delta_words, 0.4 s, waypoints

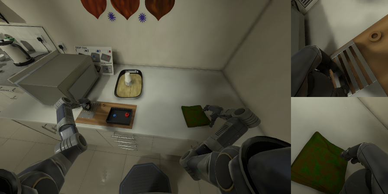R 409 576 315, 0 100 0, 0 0 100, 96, tips 15 -12 123, 21 104 125, 4 106 125, -13 107 122, -28 104 102. L -478 686 462, 0 100 0, -8 0 -100, 8, tips 15 -31 124, 15 -64 125, 6 -44 67, -9 -40 59, -21 -40 54. Base. Head -6 49. Camera 716, 0 76 65, 100 0 0

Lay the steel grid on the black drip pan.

R away 1 tipaway 0t500500500i500501500m500500500r500500500 L right 16 up 54 near 4 close 8t502479493i504522492m500499496r499498497l500499498 B500500500
